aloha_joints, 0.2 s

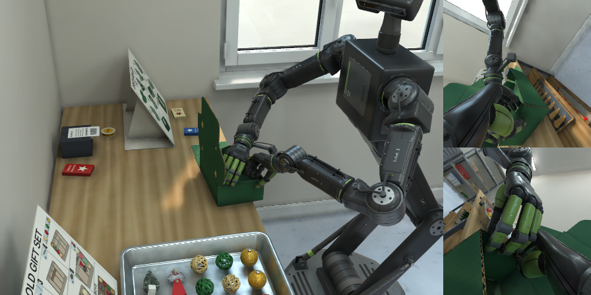R joints 49 31 -79 92 74 -1 -37, 507 60 880, 48 50 -72, 15 76 64, 0, tips 11 52 118, 22 60 126, 5 63 126, -12 52 121, -27 54 109. L joints 43 49 -65 116 67 -39 -44, 423 63 880, 43 -18 -89, 5 98 -17, 23, tips 15 -28 124, 22 -66 125, 4 -66 125, -13 -67 122, -27 -69 110. Torso joints 443. Base. Camera 806 1357 1791, -17 -85 -51, -98 19 2
[0.748, 0.850, -1.126, 2.024, 1.173, -0.685, -0.765, 0.24, 0.015, -0.028, 0.124, 0.022, -0.066, 0.125, 0.004, -0.066, 0.125, -0.013, -0.067, 0.122, -0.027, -0.069, 0.110, 0.854, 0.535, -1.376, 1.597, 1.295, -0.025, -0.639, 0.00, 0.011, 0.052, 0.118, 0.022, 0.060, 0.126, 0.005, 0.063, 0.126, -0.012, 0.052, 0.121, -0.027, 0.054, 0.109, 0.443, 0.000, 0.000, 0.000]

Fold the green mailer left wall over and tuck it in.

[0.750, 0.875, -1.106, 2.051, 1.224, -0.671, -0.763, 0.25, 0.015, -0.028, 0.124, 0.022, -0.065, 0.125, 0.004, -0.067, 0.125, -0.013, -0.067, 0.122, -0.027, -0.069, 0.110, 0.863, 0.524, -1.412, 1.563, 1.307, -0.027, -0.637, 0.00, 0.020, 0.075, 0.103, 0.020, 0.035, 0.114, 0.005, 0.045, 0.119, -0.012, 0.052, 0.121, -0.027, 0.054, 0.109, 0.442, 0.000, 0.000, 0.000]
